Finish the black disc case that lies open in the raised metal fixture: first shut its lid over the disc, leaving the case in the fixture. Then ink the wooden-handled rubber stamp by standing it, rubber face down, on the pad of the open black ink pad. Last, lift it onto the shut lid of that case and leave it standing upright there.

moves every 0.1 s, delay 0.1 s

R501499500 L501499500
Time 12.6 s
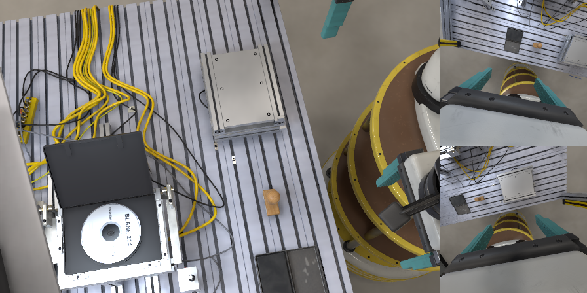C569 R545658380499600500483500599110e624616406 L567663288501600500483500599110e651615304

R500500500
R498501500499499501495
R493501499499499503500
R487502499498499504495 L502500501
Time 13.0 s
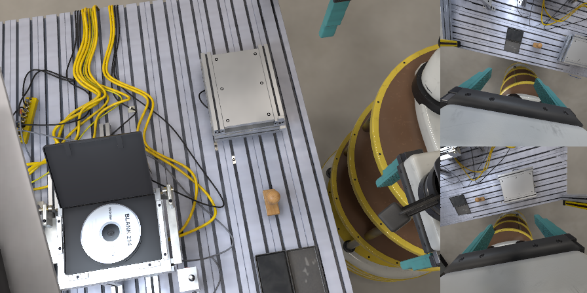C569 R543658380498600500482500598105e624616406 L567663288501600500483500599110e651615304

R482504498497498505500
R477506497497497506493
R473508496497496508500
R469509496496496509492 L501499500
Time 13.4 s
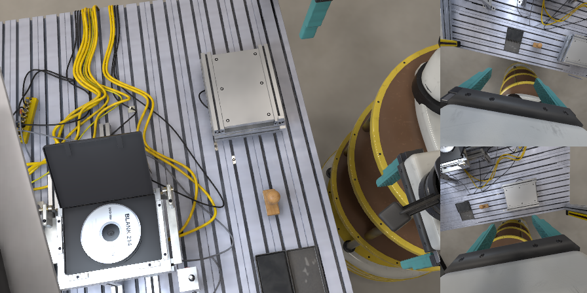C569 R534660378491599495479503598093e621617405 L567663288501600500483500599110e651615304

R467511496495496510500
R464514494495495511491
R461515494494495512500
R459516493494494513490
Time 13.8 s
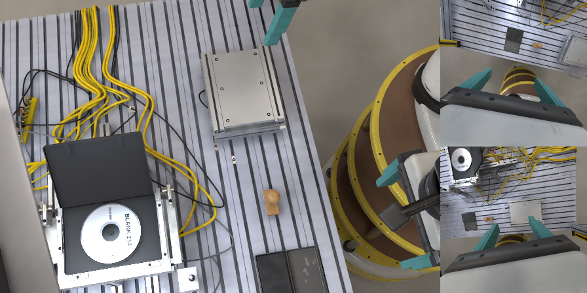C569 R518666376477596487471506596076e618618405 L567663288501600500483500599110e651615304

R459519492494494513500
R459519491493494513490
R459521489493494514500
R459523487493494515490
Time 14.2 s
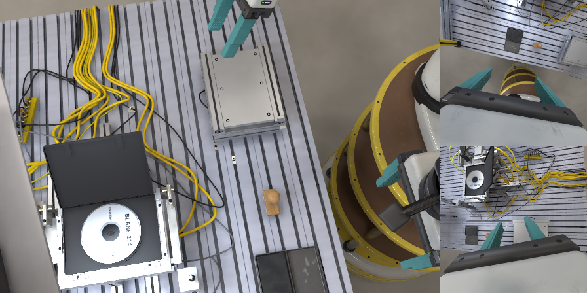C569 R499675372462589475461509592056e612619405 L567663288501600500483500599110e651615304

R460525486493494514500
R461525486493494514490
R463525486493493515500
R465525485493493515491
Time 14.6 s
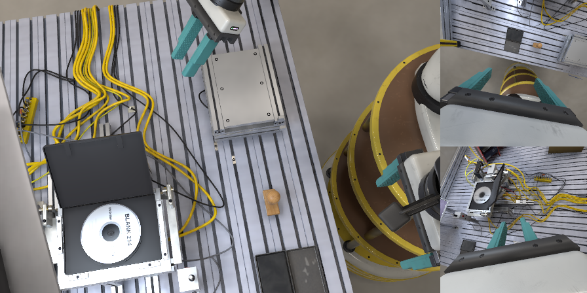C569 R481686365448576462451509587036e604623406 L567663288501600500483500599110e651615304

R466524484493494514500
R467522483493494513492
R470521483493494513500
R473519483494495512492
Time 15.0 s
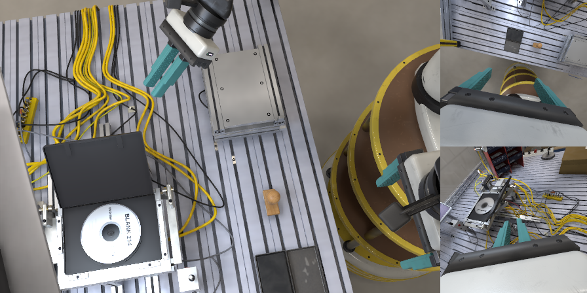C569 R466697358439561449441507580019e592630411 L567663288501600500483500599110e651615304

R476516483494495511500
R478513483494495511497
R479511484495496510500
R482508484495496509494
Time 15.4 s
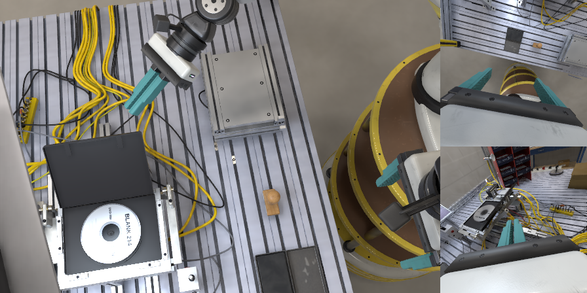C569 R455705351434546440434504575006e579643421 L567663288501600500483500599110e651615304

R484505484496497508500
R487505486497497507500
R490503486497498505500
R491502488498499504500
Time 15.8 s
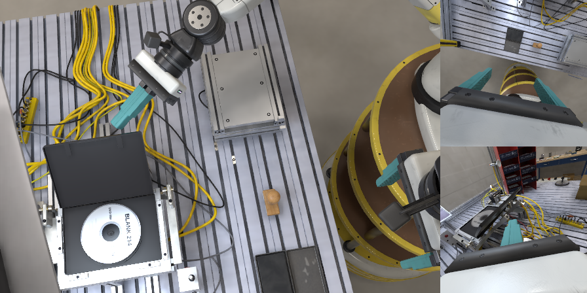C569 R448708344433536435431501572000e569657428 L567663288501600500483500599110e651615304

R494501489
R496502492499499501500
R497500495
R498501496
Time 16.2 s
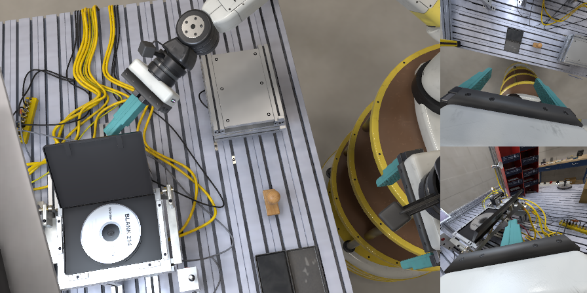C569 R445709340433533434430500571000e565662427 L567663288501600500483500599110e651615304

hold
hold
R503500499
R507500502
R512500505
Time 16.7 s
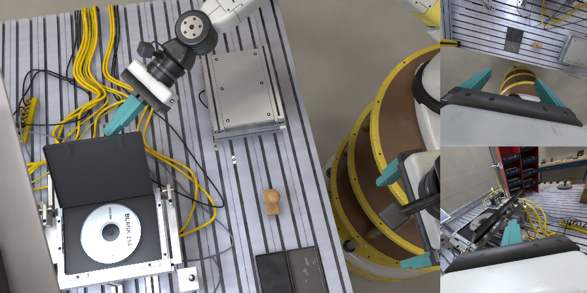C569 R445709340433533434430500571000e565663427 L567663288501600500483500599110e651615304

R516499507
R517498507
R516498504
R515497499
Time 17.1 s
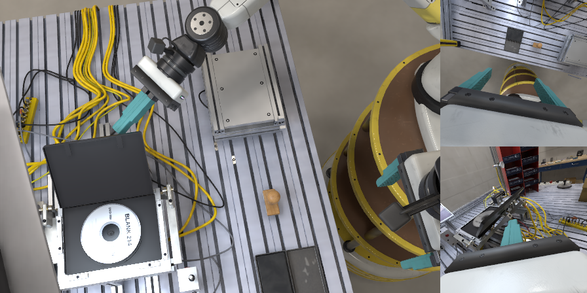C569 R450709342433533434430500571000e568662433 L567663288501600500483500599110e651615304

R514496495
R511495492
R508496489
R506495486
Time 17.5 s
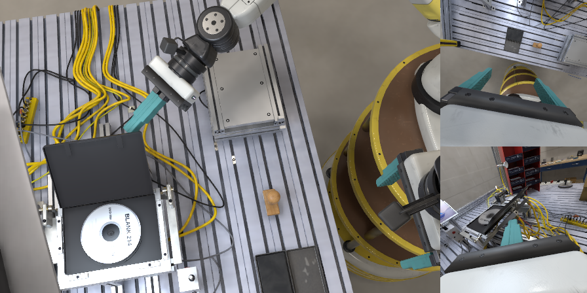C569 R456708341433533434430500571000e570660435 L567663288501600500483500599110e651615304

R504494486
R503493489
R502491491501501499500
R502490492
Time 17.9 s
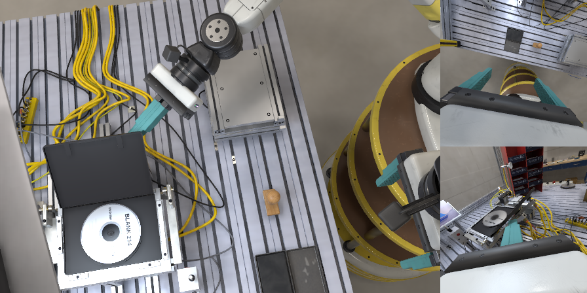C569 R457706335433533434430500571000e570658432 L567663288501600500483500599110e651615304

R503490492501501499500
R502492493502501498500
R502492492
R502491492501501499500
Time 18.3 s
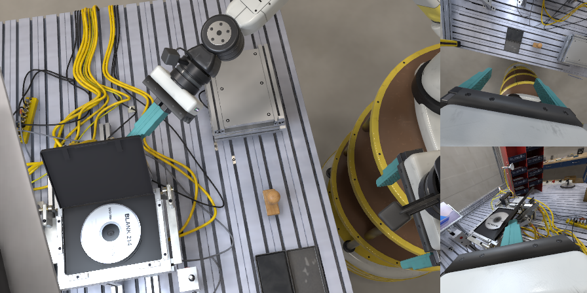C569 R457702332433536435431500572000e572651425 L567663288501600500483501599110e651615304

R502492493502501498500
R503492492
R503493493501501499500
R503495496
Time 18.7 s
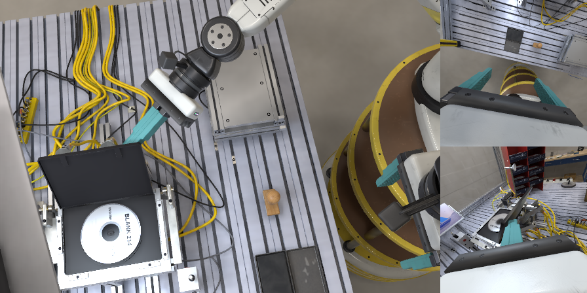C569 R458698328433539437431500573000e574646417 L567663288501600500483500599110e651615304

R503495496
hold
R501499499
hold
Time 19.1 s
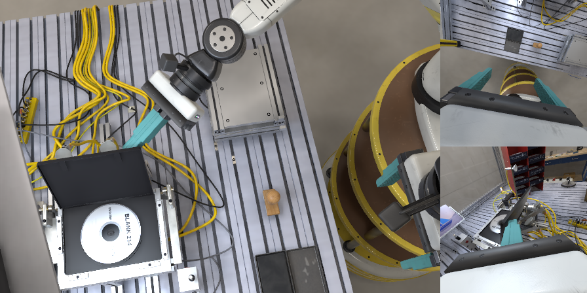C569 R459697327433540437432500573000e576644414 L567663288501600500483500599110e651615304

hold
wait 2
R502499501
R503499501
hold
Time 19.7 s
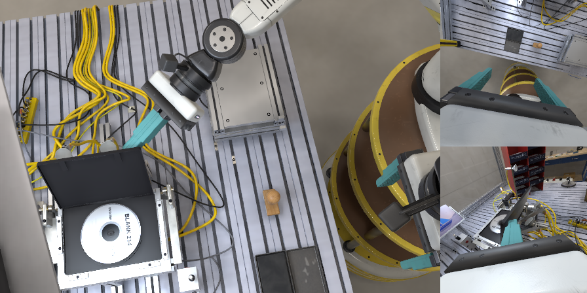C569 R459697327433540437432500573000e576644414 L567663288501600500483500599110e651615304

hold
hold
R502499499501500500500
R502498498
R502497497500501499500
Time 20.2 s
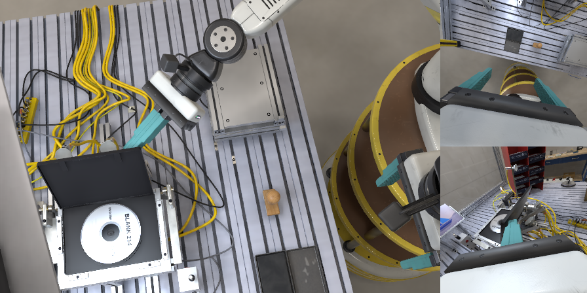C569 R459697326433540438432500573000e576643414 L567663288501600500483500599110e651615304

R502497496500501499500
R503496493501500499500
R503496492502501499500
R503495490501501499500
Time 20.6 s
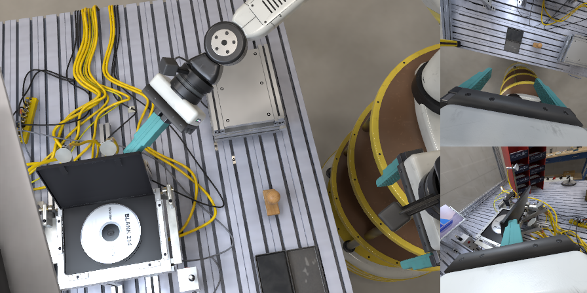C569 R459696324433542439432500574000e577641410 L567663288501600500483500599110e651615304

R503495489501501499500
R503495488502501498500
R503495486502501498500
R503497484502501498500
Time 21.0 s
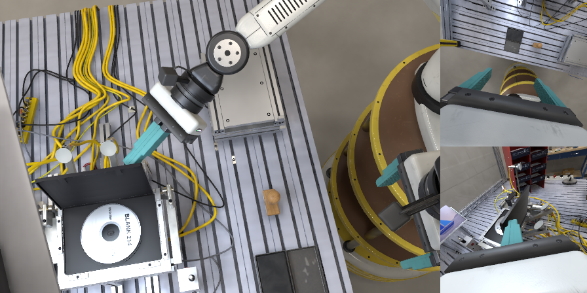C569 R460694318433545440433500575000e579638401 L567663288501600500483500599110e651615304

R502498484502502498500
R501499482502502498500
R500500482502502498500
R499502482502502497500
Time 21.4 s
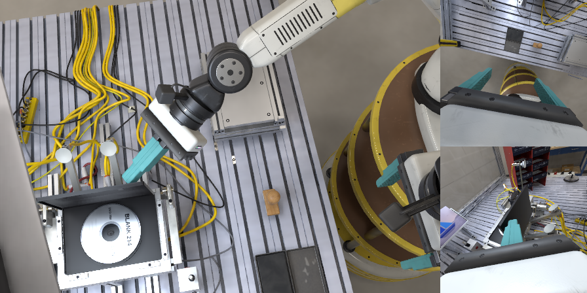C569 R460694311434549443435500576000e581637390 L567663288501600500483500599110e651615304

R498502481502501497500
R497503481502501498500
R497506483503502498500
R497507483502502497500
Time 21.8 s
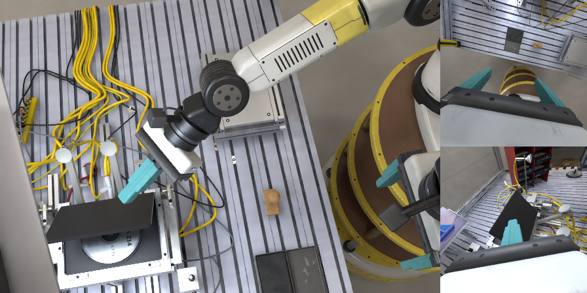C569 R459695302435553446437500577000e581639378 L567663288501600500483500599110e651615304

R497507483502502497500
R496510484502502498500
R496511485502501498500
R497511487502501498500
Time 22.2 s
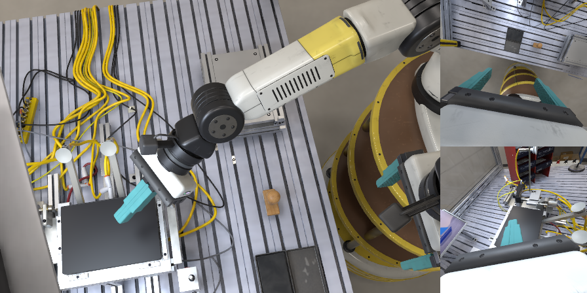C569 R457700294436558450439500579000e580644367 L567663288501600500483500599110e651615304

R498510487502502498500
R498512489502502498500
R498513490502501498500
R498513491501501498500
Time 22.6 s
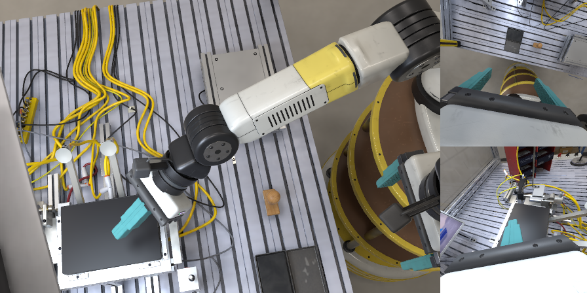C569 R456705289437562453440499580000e578651359 L567663288501600500483500599110e651615304

R499512492501501498500
R500511495501501498500
R500510497501501498500
R500509498501501499500
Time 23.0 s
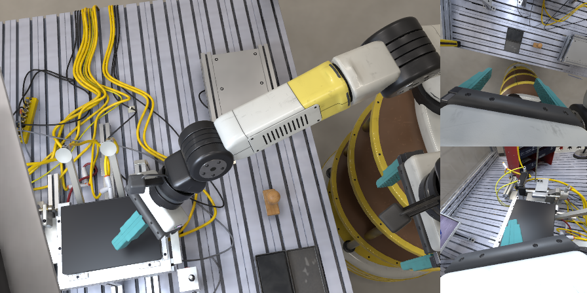C569 R455711285438565455441500581000e576657354 L567663288501600500483500599110e651615304

R501509498501501499500
R501507499
R501504500501500499500
R501503500
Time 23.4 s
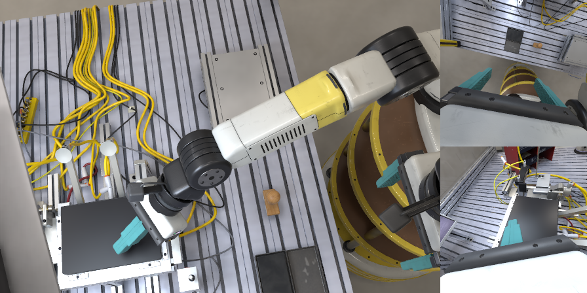C569 R455715284439567457442500582000e575659352 L567663288501600500483500599110e651615304

R501502500
hold
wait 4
R502498502
hold
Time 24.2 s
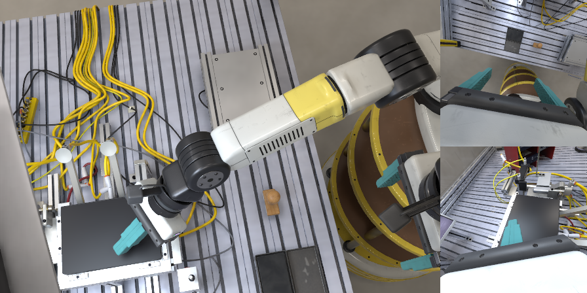C569 R454716284439567457442499582000e574661351 L567663288501600500483500599110e651615304

hold
hold
R499500500
R498501499
R497502499
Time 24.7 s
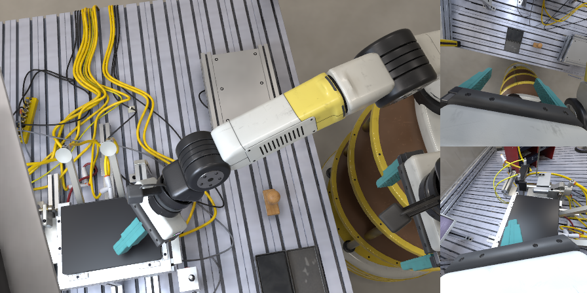C569 R454715283439567457442500582000e574661351 L567663288501600500483500599110e651615304

R497502498
R497503499
R498502500
R500502501
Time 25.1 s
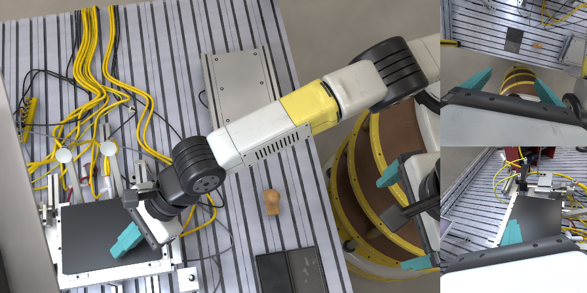C569 R452717282439567457442499582000e572664350 L567663288501600500483500599110e651615304

R501502501
R502502501
R502503501
R501503501
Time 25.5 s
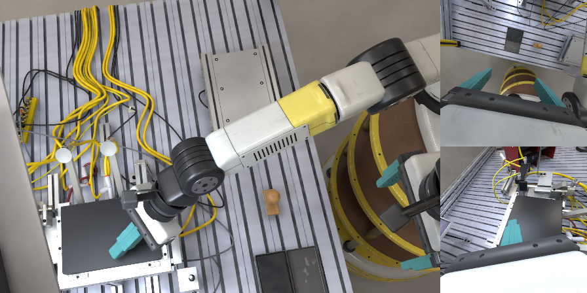C569 R452718282439567457442499582000e572665350 L567663288501600500483500599110e651615304

R501504501
hold
hold
hold
